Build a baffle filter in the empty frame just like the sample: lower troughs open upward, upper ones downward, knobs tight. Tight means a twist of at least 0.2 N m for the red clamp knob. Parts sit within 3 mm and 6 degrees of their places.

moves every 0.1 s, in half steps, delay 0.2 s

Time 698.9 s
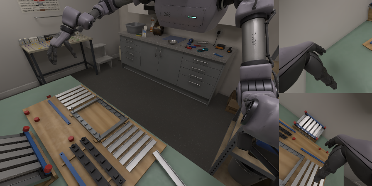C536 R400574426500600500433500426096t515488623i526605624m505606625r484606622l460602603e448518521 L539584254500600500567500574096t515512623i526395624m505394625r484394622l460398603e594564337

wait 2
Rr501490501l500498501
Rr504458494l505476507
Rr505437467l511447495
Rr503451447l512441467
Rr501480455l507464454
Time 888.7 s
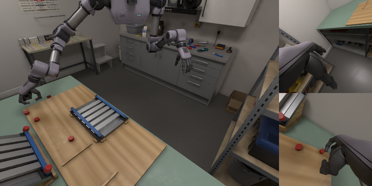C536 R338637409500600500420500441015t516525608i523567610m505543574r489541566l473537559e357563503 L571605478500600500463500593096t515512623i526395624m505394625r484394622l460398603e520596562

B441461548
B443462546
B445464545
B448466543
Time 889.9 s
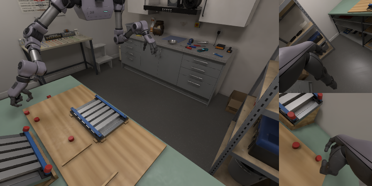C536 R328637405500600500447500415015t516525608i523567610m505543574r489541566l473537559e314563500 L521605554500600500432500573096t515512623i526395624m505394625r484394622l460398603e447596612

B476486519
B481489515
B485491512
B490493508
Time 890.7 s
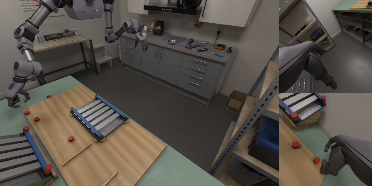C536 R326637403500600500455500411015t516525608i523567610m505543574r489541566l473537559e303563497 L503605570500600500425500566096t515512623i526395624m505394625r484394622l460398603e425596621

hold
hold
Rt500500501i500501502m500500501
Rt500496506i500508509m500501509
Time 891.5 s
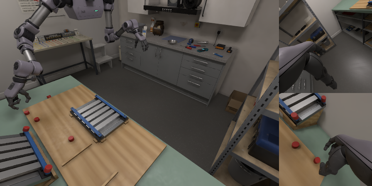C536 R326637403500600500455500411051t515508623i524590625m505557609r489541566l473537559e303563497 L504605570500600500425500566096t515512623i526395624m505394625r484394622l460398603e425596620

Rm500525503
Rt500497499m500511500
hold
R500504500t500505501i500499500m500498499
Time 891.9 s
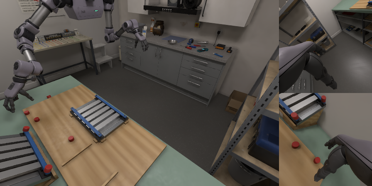C536 R326637403500600500455500411096t515489623i526603625m505605626r489541566l473537559e303563497 L504605570500600500425500566096t515512623i526395624m505394625r484394622l460398603e425596620

R500516498t500509501i500496500m500493499
R502526498t500512501i499493500m500491500
R502526500t500511500i500494498m500490500
R500520500t500511500i500496498m500490500
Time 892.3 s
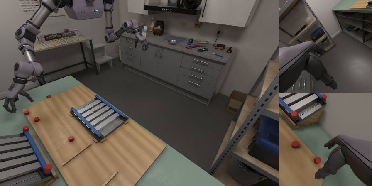C536 R326641403500600500455500411085t515498624i525596627m505599625r489541566l473537559e306566497 L504605570500600500425500566096t515512623i526395624m505394625r484394622l460398603e425596620

R498512500t500510500i500496499m500489500
R500504500t500511500i499493500m500489500
Rt500511500i499490500m500489500
Rt500503500i499490500m500490500
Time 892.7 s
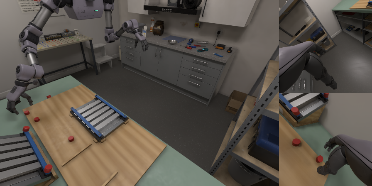C536 R326643403500600500455500411061t515511624i524588625m505585625r489541566l473537559e308568498 L504605570500600500425500566096t515512623i526395624m505394625r484394622l460398603e425596620

Rt500502500m500495500
Rt500502500i500495500m500497500
Rt500499500i500499500
Rt500504500i500497500m500497500r500500499l500500499
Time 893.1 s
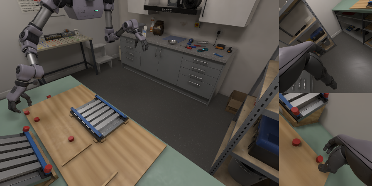C536 R326643403500600500455500411045t515517624i523578625m505576625r489541566l473537559e308568498 L504605570500600500425500566096t515512623i526395624m505394625r484394622l460398603e425596620

R500512498t500509499i500495500m500494499r500500497l500500498
R502530494t500502500i500498500m500501500r500499500l500500501
R504538496m500502500l500500501
R502534498i500501500r500500502
R500522500
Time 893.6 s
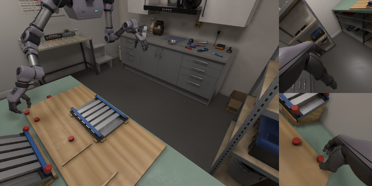C536 R326646402500600500455500411036t515522624i523574625m505572625r489540564l473537558e311571498 L503605570500600500425500566096t515512623i526395624m505394625r484394622l460398603e425596620

R500510500
hold
hold
hold
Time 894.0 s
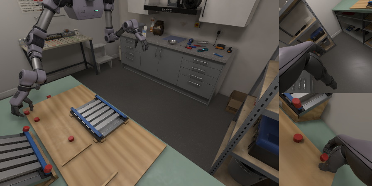C536 R327652402500600500455500411041t515519625i523575625m505575625r489540566l473537559e316574498 L504605570500600500425500566096t515512623i526395624m505394625r484394622l460398603e425596620

Rt500504500i500497500m500497500
Rt500506500i500495500m500496500
Ri500495500m500496500
Rt500505500i500495500m500496500
Rt500504500i500495500m500496500
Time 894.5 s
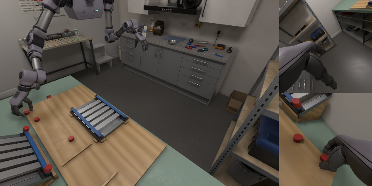C536 R327652402500600500455500411032t515524625i523571625m505571625r489540566l473537559e316574498 L504605570500600500425500566096t515512623i526395624m505394625r484394622l460398603e425596620

Rt500504500i500495500m500496500
Rt500505500i500495500m500496500
Rt500505500i500495500m500496500
Rt500499500i500499500m500496500
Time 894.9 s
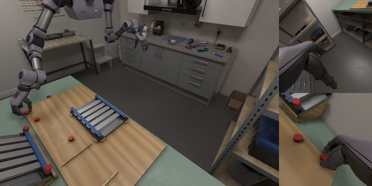C536 R327651402500600500455500411022t515529625i522565626m505566625r489540566l473537559e316574498 L504605570500600500425500566096t515512623i526395624m505394625r484394622l460398603e425596620

Rt500504498i500497499m500499499
Rt501511497i500495499m500498499r500500498l500501498
Rt501516495i499493498m500496498r500500497l500500497
Rm500494498r500500497
Ri499492497r500500497l500500498
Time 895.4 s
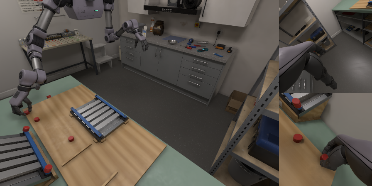C536 R327651402500600500455500411019t515530624i522564626m505565625r489540565l473538558e316574498 L504605570500600500425500566096t515512623i526395624m505394625r484394622l460398603e425596620

R500488500t502513497m500493498r500500497l500500498
R500468500r500500497l500500498
R500444500r500500497l500500498
R504422500
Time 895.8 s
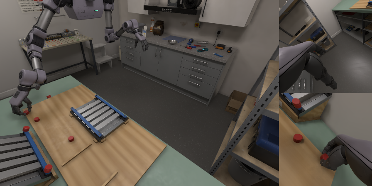C536 R327651402500600500455500411018t515531624i522563625m505565625r489540561l473538556e315573498 L504605570500600500425500566096t515512623i526395624m505394625r484394622l460398603e425596620

R516426504502494500500r500501497l500501498
R532450512502484500500
R548478518502474500500
R562492522500466500500t501514496r500501499l500501499
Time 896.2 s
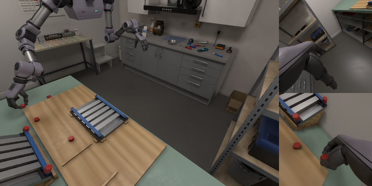C536 R328636402500600499457499410018t515530624i522563625m505564625r488541558l473538553e304563496 L503605570500600500425500566096t515512623i526395624m505394625r484394622l460398603e425596621

R568498521500464500500
R570500523500462500500
R570500523500462498500m500494497r500501500l500501499
R572500523502462498500
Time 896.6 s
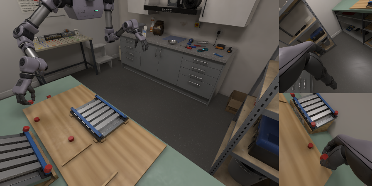C536 R342633407499600499482499402018t515530624i522563625m505564625r488542556l472539552e302564498 L504605570500600500425500566096t515512623i526395624m505394625r484394622l460398603e425596620

R570500523502464500500
R568500521500464500500
R570500523500462498500
R568500523500464498500
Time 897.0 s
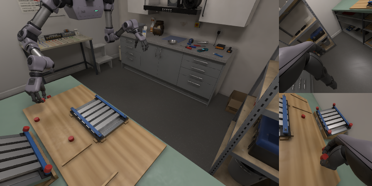C536 R356633412499600500506500400018t515530624i522563625m505564625r488543556l472540551e305567500 L504605570500600500425500566096t515512623i526395624m505394625r484394622l460398603e425596620

R568500523500464500500
R572500523500462500500
R570500521500464500500
R570500523500464500500
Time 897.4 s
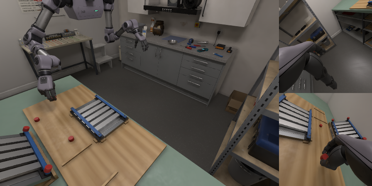C536 R373633418500600500537500407018t515530624i522563625m505564625r488543556l472540551e313575503 L504605570500600500425500566096t515512623i526395624m505394625r484394622l460398603e425596620

R568500523500464500500
R568500523500462498500
R568498521502464498500
R568498521502464500500
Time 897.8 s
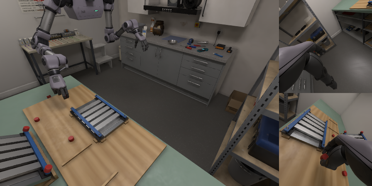C536 R389633423500600499562499421018t515530624i522563625m505564625r488543556l472540551e322581504 L504605570500600500425500566096t515512623i526395624m505394625r484394622l460398603e425596620

R572500523500462500500
R570500523500464500500
R570500523500464500500
R568500521500464500500
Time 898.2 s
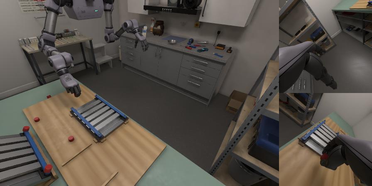C536 R402633427500600499579500439018t515530624i522563625m505564625r488543556l472540551e331584504 L504605570500600500425500566096t515512623i526395624m505394625r484394622l460398603e425596620

R570498521500462500500
R568498521500464500500
R560502520500470500500
R542510514500478500500
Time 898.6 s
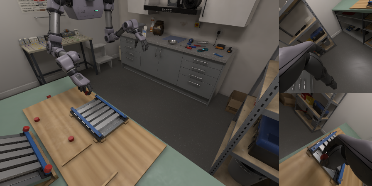C536 R419633432500600499594500466018t515530624i522563625m505564625r488543556l472540551e349587503 L504605570500600500425500566096t515512623i526395624m505394625r484394622l460398603e425596620

R524512508502486500500
R508508504
hold
hold
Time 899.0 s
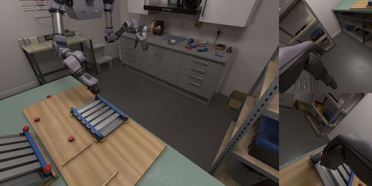C536 R427635435500600500598500480018t515530624i522563625m505564625r488543556l472540551e355587503 L504605570500600500425500566096t515512623i526395624m505394625r484394622l460398603e425596620

hold
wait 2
R502506510
R502512520
R502514518
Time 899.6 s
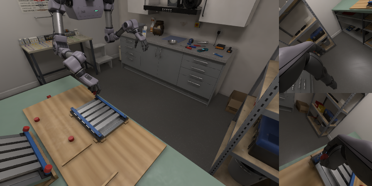C536 R427635435500600500598500480018t515530624i522563625m505564625r488543556l472540551e355587503 L504605570500600500425500566096t515512623i526395624m505394625r484394622l460398603e425596620

R500512506
R500508500
R500506500
R500506500
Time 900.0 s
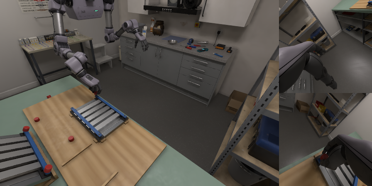C536 R427638438500600500598500480018t515530624i522563625m505564625r488543556l472540551e355588505 L504605570500600500425500566096t515512623i526395624m505394625r484394622l460398603e425596620

R502506500
R500504500
hold
Rt503514496i500494499
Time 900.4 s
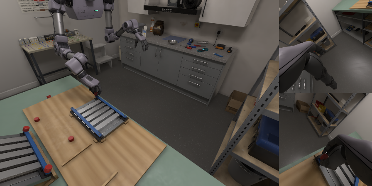C536 R427639438500600500598500480018t515530624i522563625m505564625r488543556l472540551e356588506 L504605570500600500425500566096t515512623i526395624m505394625r484394622l460398603e425596620

hold
R500500500500502500500
R502504500500512500500
R502510498500528500500
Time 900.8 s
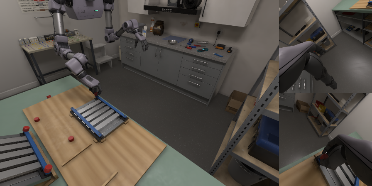C536 R427639438500600500598500480018t516531624i522564626m505565625r488543556l472540551e355588506 L504605570500600500425500566096t515512623i526395624m505394625r484394622l460398603e425596620

R502508500500562500500t500513496i499492498
R502502500498592500500
R502500500498606500500
R502500500498612500500
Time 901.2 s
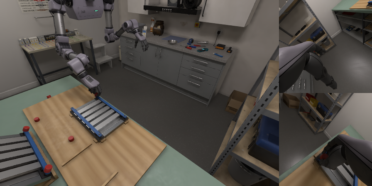C536 R428641438500600500586500448018t516531624i522563626m505565624r488543556l472540551e358592515 L504605570500600500425500566096t515512623i526395624m505394625r484394622l460398603e425596620

R500500500500612502500
R500502500500610502500
R500502500498612502500
R500500500498614502500
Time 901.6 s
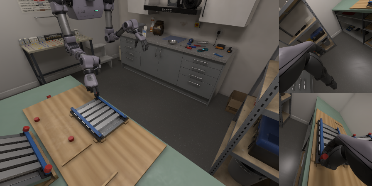C536 R428640438501600501530500405018t515531624i522563626m505565625r488543556l472540551e369593524 L504605570500600500425500566096t515512623i526395624m505394625r484394622l460398603e425596620

R500500500500614502500
R498502500502614502500
R498502502502610502500
R498500502502608502500
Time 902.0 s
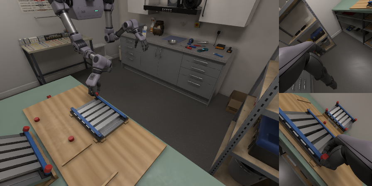C536 R428641437501600499440500420018t515531624i522563626m505565625r488543556l472540551e391584517 L504605570500600500425500566096t515512623i526395624m505394625r484394622l460398603e425596620

R498500502502590500500
R500500502502570500500
R500500504502554500500
R500500504502530500500
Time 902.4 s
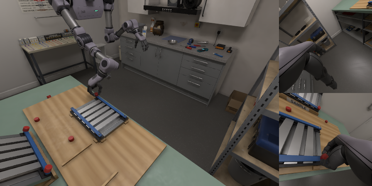C536 R428641437501600498403500474018t515531624i522563626m505565625r488543556l472540551e402571505 L504605570500600500425500566096t515512623i526395624m505394625r484394622l460398603e425596620

hold
hold
hold
R500500502500500500500
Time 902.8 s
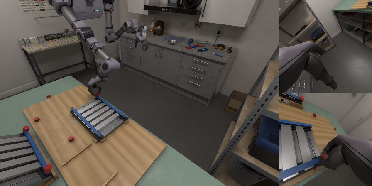C536 R428640437500600498400500500018t516531624i522563626m505565624r488543556l472540551e409559497 L504605570500600500425500566096t515512623i526395624m505394625r484394622l460398603e425596620

hold
hold
Rt499513496m500494498
Rt499510497i500494498m500495499
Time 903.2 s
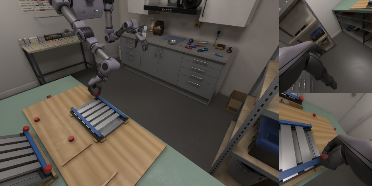C536 R428640437500600498400500500018t516531624i522563626m505565624r488543556l472540551e409559497 L504605570500600500425500566096t515512623i526395624m505394625r484394622l460398603e425596620

R502502502502496500500t500503499i500498499m500498499
R502502504504494500500t501500500i500501500m500501500
R502502504502488498500t501500500
R502502504502478498500t500499500i500501500m500501500
R502504504502452500500m500501500
R502502502500428500500t499497500i500502500m500503500
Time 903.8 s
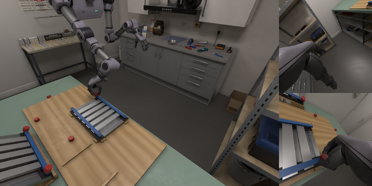C536 R428640437500600499400500496021t517530624i522565626m505566625r488543556l472540551e408562498 L504605570500600500425500566096t515512623i526395624m505394625r484394622l460398603e425596620

R500502504498412500500t499495500i501506500m500506500r500499503l500499502
R500500502498398500500i501505499r500499505l501498505
R500500500498388500500i500503499m500502500r500499505l501498506
R496500500498386500500t499499500i500500499m500499500r500499505l500499505
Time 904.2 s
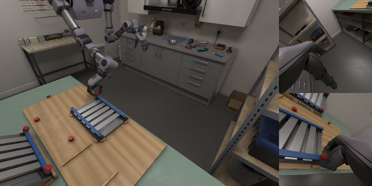C536 R429641438501600500418501442030t516525624i523570626m505571625r488542558l472539552e394582515 L504605570500600500425500566096t515512623i526395624m505394625r484394622l460398603e425596621

R496498500498386502500i500499500m500498500r500499504l500500503
R498498502498386500500r500499504l500500502
R498498500498388498500
R496498498498388498500
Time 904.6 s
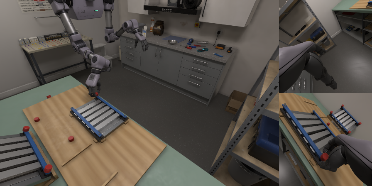C536 R428641438500600501478501402032t515524624i523571625m505571625r489541564l473538558e380590524 L503605570500600500425500566096t515512623i526395624m505394625r484394622l460398603e425596621

R498496498498388500500
R498496498498388500500
R498498498500388498500
R498496498500386498500
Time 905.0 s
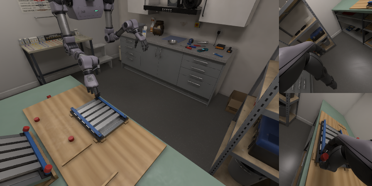C536 R428641438499600500566501425032t515524624i523570625m505570625r489540566l473538559e361592518 L503605570500600500425500566096t515512623i526395624m505394625r484394622l460398603e425596621

R498494498500388498500
R500496496502386498500
R500496496502388498500
R500496496500388498500
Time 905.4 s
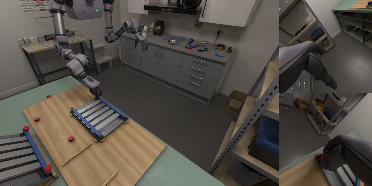C536 R427641438499600499600501499032t515524624i523570625m505570625r489540566l473538559e359585499 L503605570500600500425500566096t515512623i526395624m505394625r484394622l460398603e425596621

R500496496500398500500
R502496498502422500500
R500498500502438500500
R500498500500448500500
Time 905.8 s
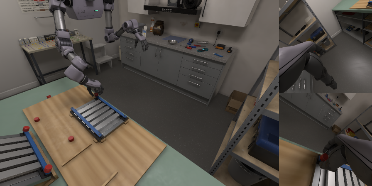C536 R427641437500600499577501563032t515524624i523570625m505570625r489540566l473538559e373575488 L504605570500600500425500566096t515512623i526395624m505394625r484394622l460398603e425596620

R500496498500466500500
hold
hold
R500500502
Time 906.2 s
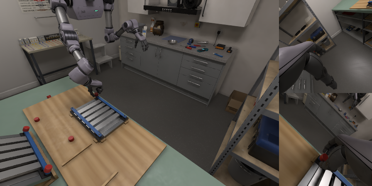C536 R428641437501600500548500587032t515524624i523570625m505570625r489540566l473538559e389560480 L504605570500600500425500566096t515512623i526395624m505394625r484394622l460398603e425596620

hold
hold
R500500498500504500500t500501500i500499500m500499500
R500500498500514500500t500505500i500496500m500496500
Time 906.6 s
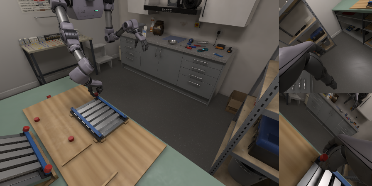C536 R427641438500600500548500588032t515524624i523570625m505570625r489540566l473538559e389560480 L504605570500600500425500566096t515512623i526395624m505394625r484394622l460398603e425596620

R498502500498538500500
R498502502500558500500t500505500i500496500m500496500
R498502504500568500500t500504500i500496500m500496500
R502500500500584498500t500499500i500496500m500496500
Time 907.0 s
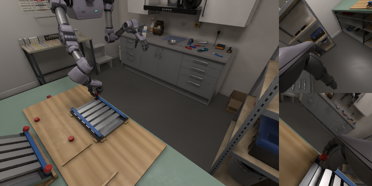C536 R428641437500600499560501580025t515527624i522567625m505567625r489540566l473538559e382567484 L504605570500600500425500566096t515512623i526395624m505394625r484394622l460398603e425596620

R500500504500602498500t500499500i500501500m500498500
R498502504500608498500t501507498i500498499
R500502502498612498500t501512497i500496499m500496498r500500497l500500498
R502500500498612496500t502515496i499493498m500493497
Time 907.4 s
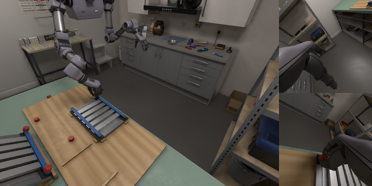C536 R427641438499600500598501520022t515528625i522565625m505565626r489540566l473538559e359585499 L503605570500600500425500566096t515512623i526395624m505394625r484394622l460398603e425596621

R504500500498612496500r500500497l500500497
R504500500498614498500r500500497
R504500500498612500500l500500498
R502500500498612502500r500500497l500500498
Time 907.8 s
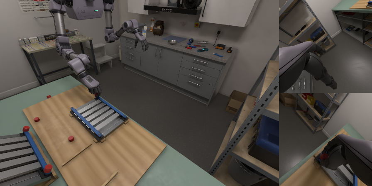C536 R428641438500600501581500441019t515531624i522564625m505565625r489540563l473538556e359592517 L503605570500600500425500566096t515512623i526395624m505394625r484394622l460398603e425596620

R502500500498612502500r500501497l500500498
R502500500498612502500
R502500500498612502500r500501497l500501498
R502500498500612502500
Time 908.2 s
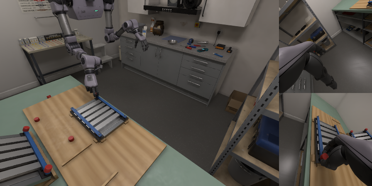C536 R428641438501600501520500402018t515531624i522564625m505565625r488541559l473538554e371593525 L504605570500600500425500566096t515512623i526395624m505394625r484394622l460398603e425596620

R502500498500614502500
R502500500500612502500r500501499l500501499
R500498500500610502500
R500498500502594502500
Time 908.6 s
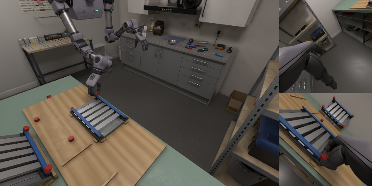C536 R428641437502600500433501426018t515531624i522564625m505565625r488542556l473539552e393582516 L504605570500600500425500566096t515512623i526395624m505394625r484394622l460398603e425596620

R500498500502568502500
R500498500502558502500
R500498500502550500500
R500498502502528500500
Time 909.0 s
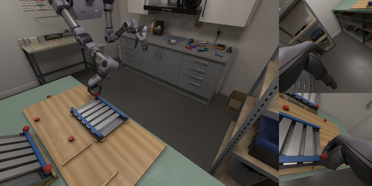C536 R428641437501600499402500481018t515531624i522564625m505564625r488543556l472539551e405566501 L503605570500600500425500566096t515512623i526395624m505394625r484394622l460398603e425596620

hold
hold
Rt500512497l500501499
Rt500506498i500497499m500497499
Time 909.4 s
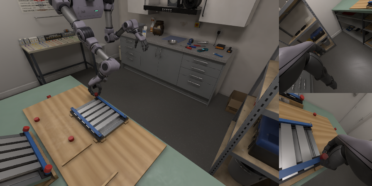C536 R428641437500600499400500499018t515531624i522564625m505564625r488543556l472539551e409560497 L504605570500600500425500566096t515512623i526395624m505394625r484394622l460398603e425596620

R500500502500496500500t500500499i500501500m500501500l500499500
R502500502500488500500t500499500l500499501
R502500502500478500500i500501500m500501500
R502502500500454500500t500499500m500501500
